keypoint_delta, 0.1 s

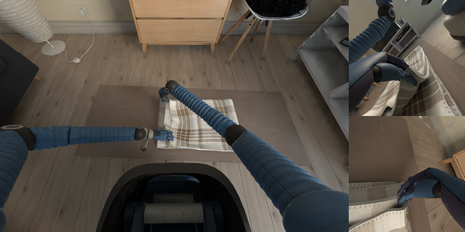R -70 870 543, 11 99 -10, -70 14 70, 1, tips 11 26 145, 24 43 143, 5 40 140, -11 42 138. L -27 870 214, 50 87 3, -86 50 -5, 8, tips 18 -29 144, 24 -54 142, 10 -50 146, -11 -43 138. Camera 981, 1 91 42, 100 -1 0

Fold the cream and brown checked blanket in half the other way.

R492507502500500501506499495t504510500i497492496m500500500r500500500 L493507500513493501499500500t500461493i496517492m495519489r500501499
